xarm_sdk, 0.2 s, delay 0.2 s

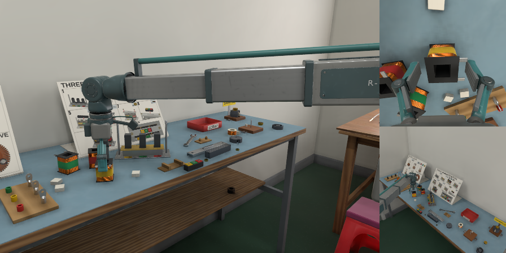R 797 416 51, 0 0 -100, -85 52 0, 76. Base. Camera 43 772 384, 70 -66 -26, -68 -73 1
arm.set_servo_cartesian([797.4, 416.4, 50.6, -180.0, 0.0, -121.6])
arm.set_gripper_position(672)
base.move(0.0, 0.0, 0.0)

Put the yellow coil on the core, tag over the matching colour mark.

arm.set_servo_cartesian([797.5, 416.4, 50.7, -180.0, 0.0, -121.6])
arm.set_gripper_position(326)
base.move(-0.2, 0.0, 0.0)
